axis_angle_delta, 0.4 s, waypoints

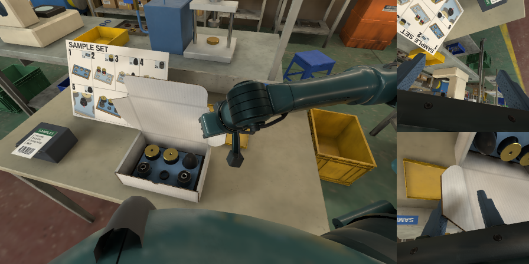R 405 -165 187, 54 0 -84, 0 100 0, 44. L 562 263 456, 60 18 -78, -27 96 1, 110. Base. Head -17 49. Camera 104 -23 552, 63 -20 -75, -30 -96 0

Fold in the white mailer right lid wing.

right position: -1.1 0.3 0.1; rotation: 0.28 0.96 -0.03 0.5; gripper: 6.1
left position: 0.0 0.0 0.0
base: 0.0 0.0 0.0
